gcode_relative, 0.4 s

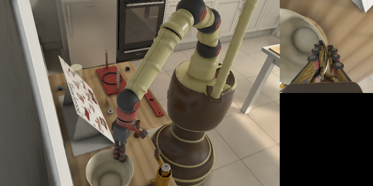R 416 621 86, 6 15 -99, -34 -93 -16, 7. Base. Camera 344 1164 912, 3 -75 -66, -99 -10 7

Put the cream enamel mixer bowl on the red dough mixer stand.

G91 G1 X0.0 Y0.0 Z6.7 A0.0 B0.0 C0.0 S0.2
